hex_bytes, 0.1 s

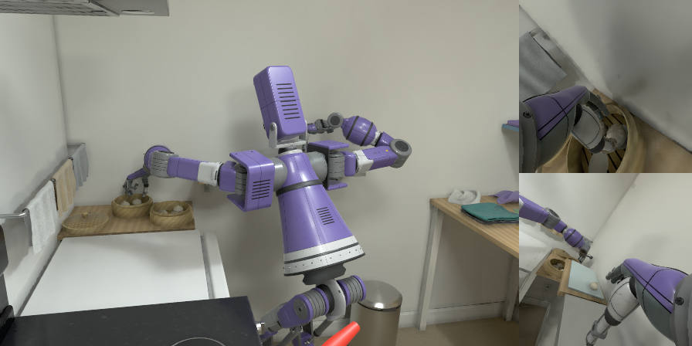R 150 431 1830, -46 88 8, -87 -47 16, 96, tips 15 -12 123, 21 106 124, 4 106 125, -13 107 122. L -535 657 1797, -11 99 1, 98 11 -16, 45, tips 15 -17 124, 23 -77 125, 7 -77 126, -10 -40 66. Base. Camera 724, 1 29 96, 100 -2 0

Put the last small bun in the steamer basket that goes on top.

80080080080080080000080080080080080080080080080080080080080A8207087E88098297D880081A8008007DC8008017E7801800800800800800800
